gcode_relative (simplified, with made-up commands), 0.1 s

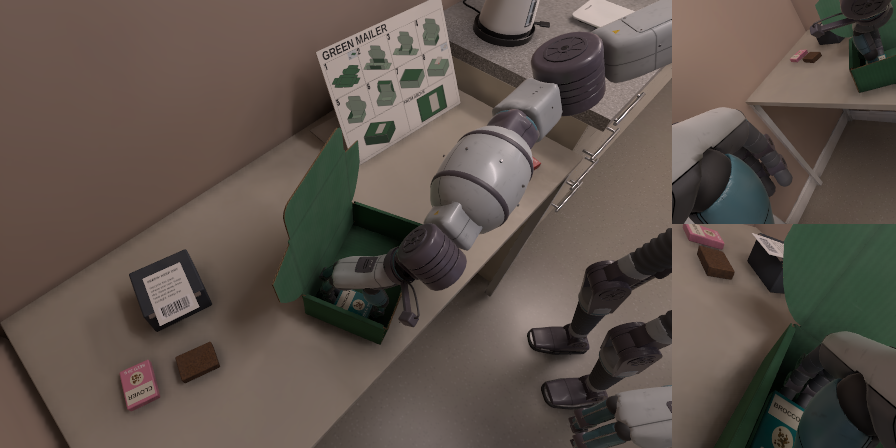R 832 138 823, 0 -1 -100, 92 -39 0, 70, tips 21 12 153, 30 103 154, 6 103 154. L 481 400 957, 7 1 -100, -99 -13 -7, 47, tips 21 -25 153, 30 -91 155, 6 -92 155. Base. Camera 870 528 1628, 0 -59 -81, -100 0 0

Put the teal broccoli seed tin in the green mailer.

T1 G91 G1 X0.0 Y0.0 Z0.0 A0.0 B0.0 C0.0 S74.5
T1 M100 (thumb) 0.2 -2.1 0.0
T1 M100 (index) 0.0 1.3 0.0
T1 M100 (middle) 0.0 1.1 0.1
T2 G91 G1 X0.0 Y0.0 Z0.0 A0.0 B0.0 C0.0 S47.0
